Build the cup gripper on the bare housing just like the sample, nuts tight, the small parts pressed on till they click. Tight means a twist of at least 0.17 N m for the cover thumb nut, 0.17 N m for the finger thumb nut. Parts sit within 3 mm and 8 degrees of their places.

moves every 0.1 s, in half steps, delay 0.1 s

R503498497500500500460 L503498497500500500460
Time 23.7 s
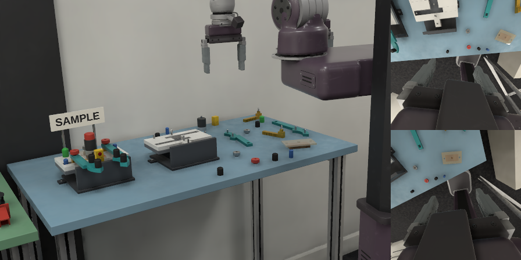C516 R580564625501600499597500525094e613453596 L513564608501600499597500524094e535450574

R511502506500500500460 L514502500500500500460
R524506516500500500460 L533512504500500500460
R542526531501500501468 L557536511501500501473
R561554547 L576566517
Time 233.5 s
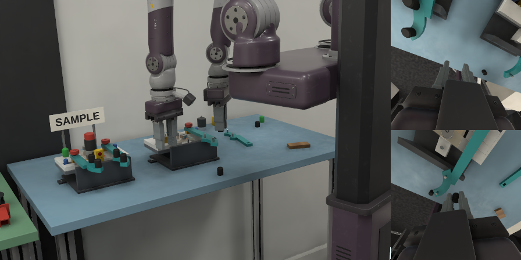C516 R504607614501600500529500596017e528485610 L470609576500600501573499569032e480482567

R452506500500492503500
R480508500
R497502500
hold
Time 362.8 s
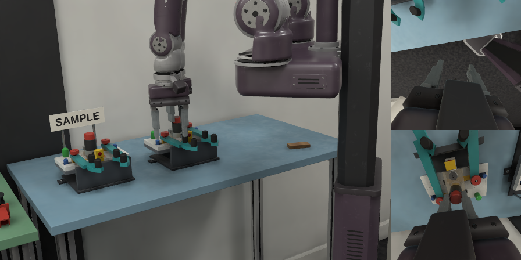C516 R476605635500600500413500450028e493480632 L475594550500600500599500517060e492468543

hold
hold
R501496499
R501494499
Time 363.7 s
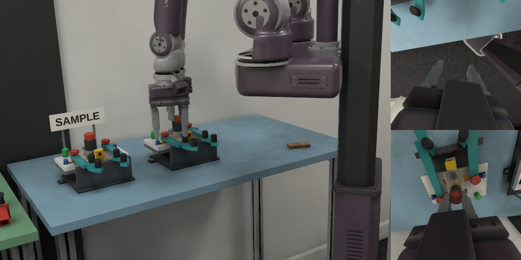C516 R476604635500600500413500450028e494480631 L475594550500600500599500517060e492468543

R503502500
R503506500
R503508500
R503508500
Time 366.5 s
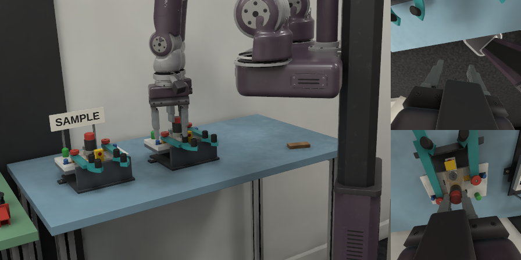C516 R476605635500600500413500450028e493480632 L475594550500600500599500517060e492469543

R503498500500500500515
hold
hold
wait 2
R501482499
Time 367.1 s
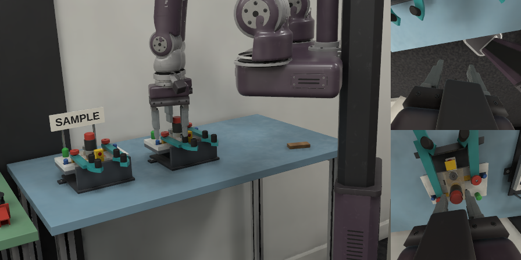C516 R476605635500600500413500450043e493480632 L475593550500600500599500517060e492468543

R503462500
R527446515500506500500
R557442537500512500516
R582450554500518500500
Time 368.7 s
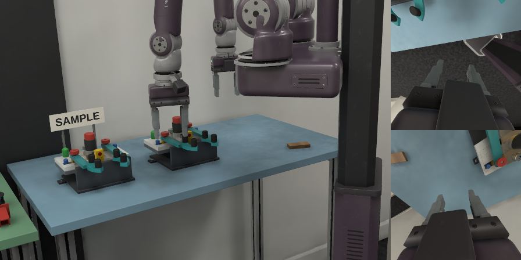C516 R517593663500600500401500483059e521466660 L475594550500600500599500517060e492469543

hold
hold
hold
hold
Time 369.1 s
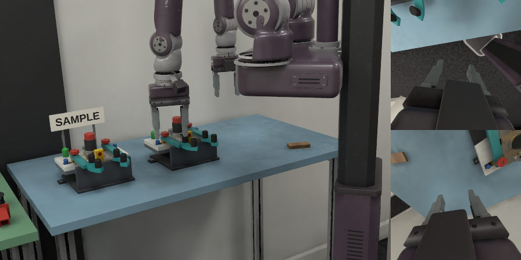C516 R517593663500600500401500483059e521466660 L475593550500600500599500517060e492469543

hold
hold
hold
hold
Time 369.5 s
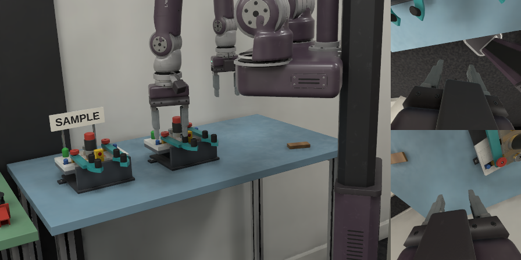C516 R517593663500600500401500483059e521466660 L475594550500600500599500517060e492469543

hold
hold
hold
hold
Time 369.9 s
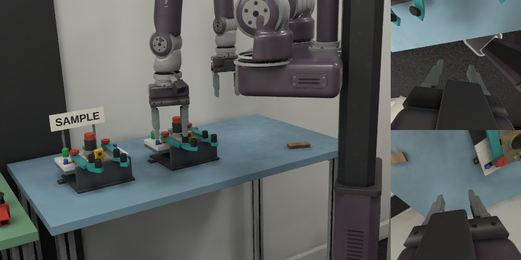C516 R517593663500600500401500483059e521466660 L475593550500600500599500517060e492469543

done
